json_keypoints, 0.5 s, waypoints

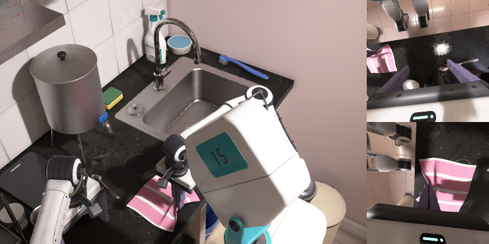R 375 -177 847, -1 0 -100, 100 -5 -1, 2. L 440 139 1027, 0 0 -100, 0 100 0, 128. Camera -92 471 1971, 41 -60 -69, -83 -55 -1
{"right": {"points": [376.5, -176.7, 966.6, 364.2, -176.3, 846.7, 386.2, -177.4, 846.5]}, "left": {"points": [440.2, 139.0, 1146.9, 440.3, 213.1, 1026.9, 440.2, 65.1, 1026.8]}}

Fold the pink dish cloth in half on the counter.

{"right": {"points": [453.4, -180.6, 983.0, 433.4, -180.3, 864.1, 455.2, -181.4, 862.5]}, "left": {"points": [440.3, 139.1, 1146.7, 440.3, 213.1, 1026.7, 440.3, 65.1, 1026.6]}}
